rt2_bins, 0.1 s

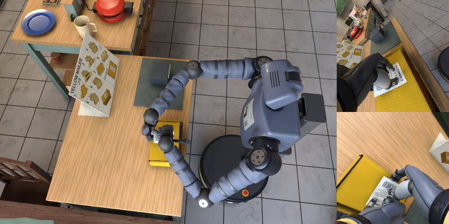R 558 74 964, -52 -3 -86, 85 6 -52, 15, tips 15 34 123, 23 65 125, 6 62 125, -10 40 65, -21 39 59. L 487 66 950, 1 0 -100, -13 99 -1, 12, tips 14 -28 124, 15 -66 125, 7 -43 74, -10 -40 67, -22 -39 62. Base. Camera 398 551 2304, 8 -42 -90, -99 -12 -3

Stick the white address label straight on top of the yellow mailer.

0 132 128 132 128 118 128 200 128 129 128 128 128 128 128 128 128 128 128 128 128 128 128 128 128 128 128 128 128 224 128 128 128 128 128 128 128 128 128 128 128 128 128 128 128 128 128 128
